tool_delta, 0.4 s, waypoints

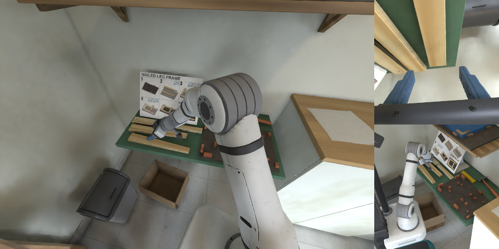R -194 588 481, -68 71 19, -27 0 -96, 70. Base. Head 29 47. Camera 1508, 0 73 68, 100 0 0

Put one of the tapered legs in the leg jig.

R561499554 B500500500 E501500
